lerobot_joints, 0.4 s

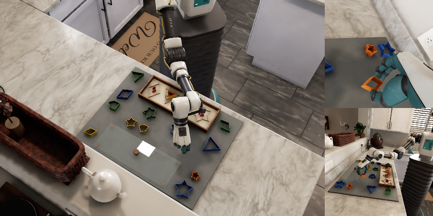R joints 52 7 50 -1 -65 8, 692 -318 92, 0 0 -100, 98 -22 0, 24, tips 14 25 124, 23 64 125, 6 64 125, -11 43 56, -22 42 51. Torso joints 454. Base. Camera 1369 -674 1642, -50 18 -85, 33 94 1
{"j1.pos": 51.5, "j2.pos": 7.1, "j3.pos": 50.5, "j4.pos": -0.7, "j5.pos": -65.3, "j6.pos": 8.4, "grip.pos": 25, "thumb_x.pos": 13.7, "thumb_y.pos": 25.3, "thumb_z.pos": 124.0, "index_x.pos": 23.3, "index_y.pos": 63.7, "index_z.pos": 124.9, "middle_x.pos": 5.9, "middle_y.pos": 64.3, "middle_z.pos": 125.0, "ring_x.pos": -10.5, "ring_y.pos": 43.1, "ring_z.pos": 55.6, "little_x.pos": -22.1, "little_y.pos": 42.1, "little_z.pos": 51.0, "t1.pos": 453.9, "forward.pos": 0.0, "left.pos": 0.0, "turn_left.pos": 0.0}

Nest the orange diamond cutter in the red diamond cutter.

{"j1.pos": 51.2, "j2.pos": 7.3, "j3.pos": 51.2, "j4.pos": -0.5, "j5.pos": -65.6, "j6.pos": 8.3, "grip.pos": 9, "thumb_x.pos": 14.1, "thumb_y.pos": 35.6, "thumb_z.pos": 121.9, "index_x.pos": 22.7, "index_y.pos": 58.3, "index_z.pos": 124.3, "middle_x.pos": 5.6, "middle_y.pos": 59.6, "middle_z.pos": 123.8, "ring_x.pos": -10.7, "ring_y.pos": 43.3, "ring_z.pos": 55.3, "little_x.pos": -21.5, "little_y.pos": 41.6, "little_z.pos": 51.3, "t1.pos": 453.9, "forward.pos": -47.2, "left.pos": -37.2, "turn_left.pos": 0.0}
